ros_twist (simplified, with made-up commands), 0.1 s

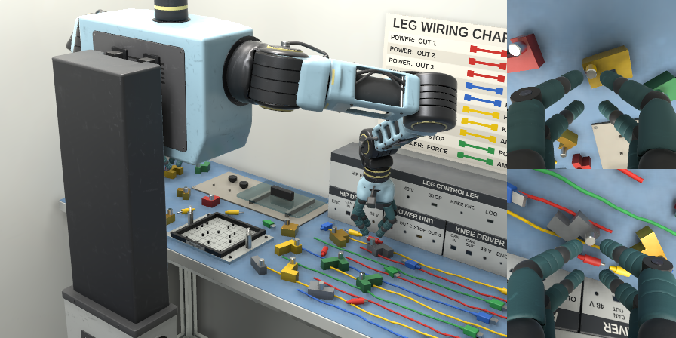R 479 -206 57, 12 5 -99, -42 91 0, 16, tips 19 -16 131, 19 16 131, -19 16 131, -19 -16 131. L 476 465 50, -1 -6 -100, 98 -18 0, 15, tips 19 16 131, 19 -16 131, -19 -16 131, -19 16 131. Base. Camera -854 -944 787, 72 59 -37, 64 -77 1

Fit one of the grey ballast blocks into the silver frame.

right_twist: {linear: {x: 0.000, y: 0.000, z: 0.000}, angular: {x: 0.00, y: 0.00, z: 0.00}}
right_gripper: {position: 0.016}
right_thumb: {thumb_x: 0.000, thumb_y: 0.000, thumb_z: 0.000}
right_index: {index_x: 0.000, index_y: 0.000, index_z: 0.000}
right_middle: {middle_x: 0.000, middle_y: 0.000, middle_z: 0.000}
right_ring: {ring_x: 0.000, ring_y: 0.000, ring_z: 0.000}
left_twist: {linear: {x: 0.005, y: -0.001, z: -0.032}, angular: {x: 0.00, y: 0.00, z: 0.00}}
left_gripper: {position: 0.016}
left_thumb: {thumb_x: 0.000, thumb_y: 0.000, thumb_z: 0.000}
left_index: {index_x: 0.000, index_y: 0.000, index_z: 0.000}
left_middle: {middle_x: 0.000, middle_y: 0.000, middle_z: 0.000}
left_ring: {ring_x: 0.000, ring_y: 0.000, ring_z: 0.000}
cmd_vel: {linear: {x: 0.000, y: 0.000}, angular: {z: 0.00}}
